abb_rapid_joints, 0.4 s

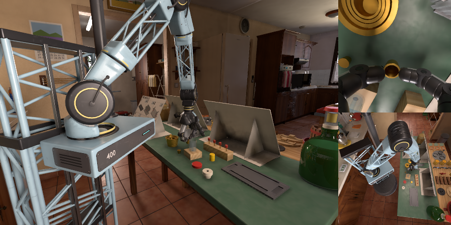R joints -50 36 21 123 -30 25 26, 259 494 849, 0 0 -100, 36 93 0, 20, tips 0 -27 158, 30 118 163, 0 16 160, -30 116 164. Torso joints 505. Base. Camera 492 -394 1210, -36 91 -21, 93 36 -3
MoveAbsJ [-50.2,35.9,21.1,123.4,-29.6,25.4,25.8], vmax, fine, tool0;
g_MoveTo 19.6;
Set_thumb [0.0,-26.7,158.2];
Set_index [30.3,118.1,162.8];
Set_middle [0.0,16.2,160.1];
Set_ring [-30.3,116.2,164.4];
Set_torso [505.4];
Set_base [0.0,0.0,0.0];

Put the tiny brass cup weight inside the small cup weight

MoveAbsJ [-49.1,34.8,22.2,123.4,-28.7,26.8,24.7], vmax, fine, tool0;
g_MoveTo 4.6;
Set_thumb [0.0,-18.7,155.2];
Set_index [30.3,110.6,168.6];
Set_middle [0.0,5.1,155.3];
Set_ring [-30.3,110.7,167.6];
